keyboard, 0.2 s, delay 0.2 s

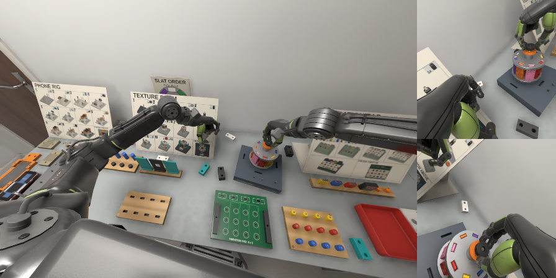R 249 432 364, 3 100 3, -25 -2 97, 20, tips 15 28 124, 24 65 126, 5 61 125, -11 43 56, -22 42 51. L 13 443 387, 31 91 -28, -66 -1 -75, 30, tips 16 -16 108, 16 -78 108, 6 -43 74, -10 -40 66, -21 -39 60. Base. Camera 610, 0 75 66, 100 0 0

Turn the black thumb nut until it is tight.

R> e2 x15
